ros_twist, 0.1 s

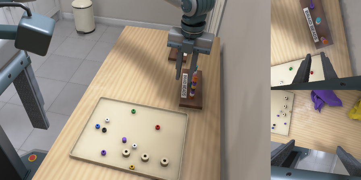R 479 -312 369, 0 0 -100, 0 -100 0, 128. L 717 193 145, 1 1 -100, 98 -19 0, 29. Base. Camera 669 -450 655, -13 72 -68, 98 18 0

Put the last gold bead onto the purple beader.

right_twist: {linear: {x: 0.000, y: 0.000, z: 0.000}, angular: {x: 0.00, y: 0.00, z: 0.00}}
right_gripper: {position: 0.128}
left_twist: {linear: {x: -0.090, y: -0.203, z: -0.067}, angular: {x: -0.07, y: -0.03, z: -0.17}}
left_gripper: {position: 0.029}
cmd_vel: {linear: {x: 0.000, y: 0.000}, angular: {z: 0.00}}
